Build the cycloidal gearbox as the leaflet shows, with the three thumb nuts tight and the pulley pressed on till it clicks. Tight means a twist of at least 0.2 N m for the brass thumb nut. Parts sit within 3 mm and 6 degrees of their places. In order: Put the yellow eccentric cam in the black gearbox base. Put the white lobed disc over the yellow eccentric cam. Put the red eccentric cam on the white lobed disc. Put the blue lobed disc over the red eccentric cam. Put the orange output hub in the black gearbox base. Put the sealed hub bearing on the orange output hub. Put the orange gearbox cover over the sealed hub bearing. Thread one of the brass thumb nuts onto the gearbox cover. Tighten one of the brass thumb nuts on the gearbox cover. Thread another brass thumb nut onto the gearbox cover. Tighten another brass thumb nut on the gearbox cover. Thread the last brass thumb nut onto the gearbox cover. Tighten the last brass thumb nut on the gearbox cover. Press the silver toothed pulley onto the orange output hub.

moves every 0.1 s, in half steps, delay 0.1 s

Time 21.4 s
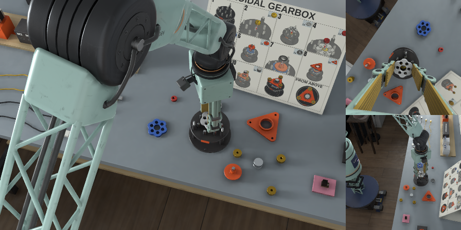C559 R508776410500600500477500597056e467604341

R500510500
R500514500
R500514500
R500510500
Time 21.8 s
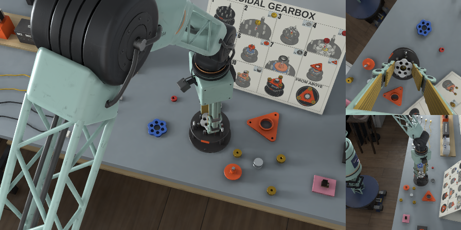C559 R508778410500600500477500597056e467605342

hold
hold
hold
R500500500500500502510
R500500500500500502505
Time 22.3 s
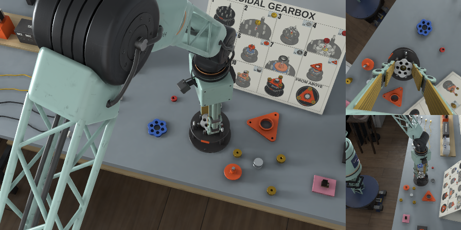C559 R508779410500600500477500597056e468606343

R500500500500500500500
hold
R500500500
hold
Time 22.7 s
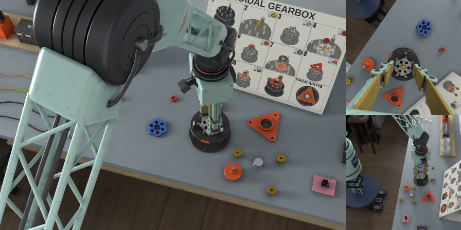C559 R507779410500600500477500597062e468606343

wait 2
R500488500
R500472500
R498454502500504500500
R495448507500508500473
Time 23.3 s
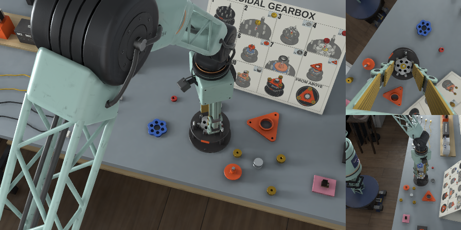C559 R508776410500600500477500597062e467604342

R481456522500516500500
R467474540498522500500
R452500562498528502500
R442518577500532500500
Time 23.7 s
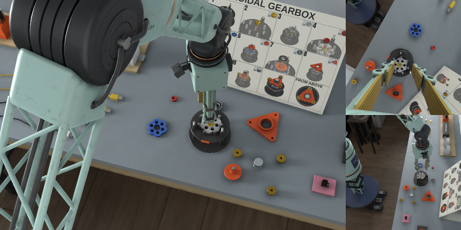C559 R504768415500600500488500599050e462601340

R435534580500534500500
R433542580502536500500
R440552575502536500500
R447558568504534501500
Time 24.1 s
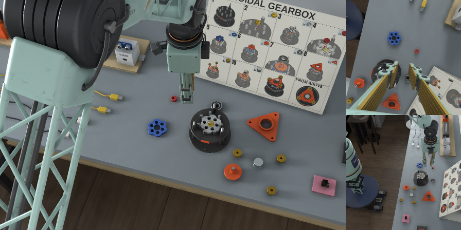C559 R491773431500600499513501599035e456609352

R457566553504530501500
R471570535504528501500
R485558520504520501500
R495538507504512501500
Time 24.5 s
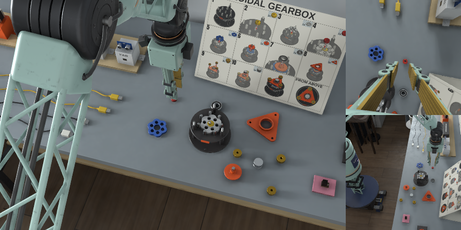C559 R482786442500600498536501593035e452620364

R500518500
hold
hold
hold
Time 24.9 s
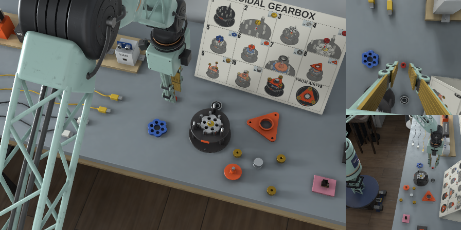C559 R481792444500600499541500591035e453623366

hold
R500512500
R500524500
R500532500
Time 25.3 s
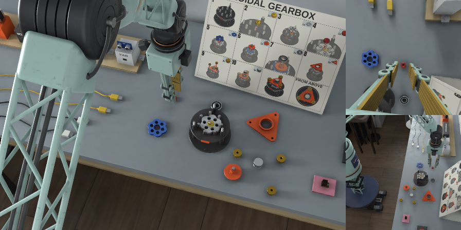C559 R481792443500600500540500591035e453623366

R500528500
R500516500
hold
hold
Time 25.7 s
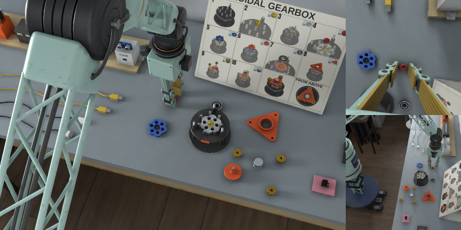C559 R481798444500600500540500591035e454627368

hold
hold
R500500500500500500465
hold
hold
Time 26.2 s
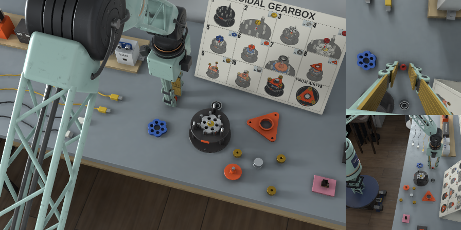C559 R481798443500600500540500591035e454626368

hold
hold
hold
R500494500500496500500
